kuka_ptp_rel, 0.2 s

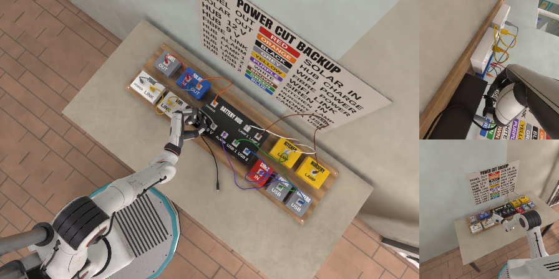R joints -18 35 123 -3 -64 -53, 710 246 96, 95 -7 -32, 7 100 1, 0, tips 23 54 155, 26 78 157, 9 64 89, -14 61 80, -31 60 72. Torso joints 487. Base. Camera 592 -3 1277, 7 13 -99, 86 -51 0

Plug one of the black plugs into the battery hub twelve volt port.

PTP_REL {A1 0.05, A2 0.21, A3 -0.06, A4 0.04, A5 -0.18, A6 0.01}
